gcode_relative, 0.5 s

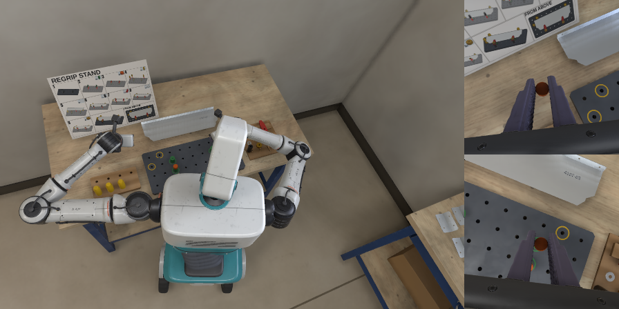R 464 -20 117, 35 24 -91, 57 -82 1, 21. L 404 378 153, 57 4 -82, 7 -100 0, 21. Base. Camera -293 88 1328, 48 -14 -87, -1 -99 15

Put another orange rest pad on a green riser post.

T1 G91 G1 X-2.1 Y2.5 Z-45.8 A-0.1 B0.1 C0.7 S0.0
T2 G91 G1 X0.0 Y0.0 Z0.0 A0.0 B0.0 C0.0 S0.0
